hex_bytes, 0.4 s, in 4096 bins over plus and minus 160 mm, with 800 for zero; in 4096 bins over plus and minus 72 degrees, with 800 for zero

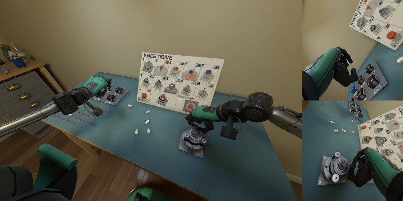R 174 389 240, 0 100 -1, -68 1 73, 4, tips 18 33 106, 19 58 107, 7 45 63, -10 43 56, -22 42 51. L -254 311 449, -8 70 71, -52 58 -63, 9, tips 18 -30 107, 18 -64 108, 6 -44 74, -10 -40 66, -22 -39 59. Base. Head 22 36. Camera 453, -3 68 74, 100 5 0

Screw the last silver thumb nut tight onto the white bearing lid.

8097FD7CC7FE80372BEBE7FD7AD81E7FB85C825800800812800800800800800800800800800800800800E8C800800800800800800800800800800800800800800800800800800800800
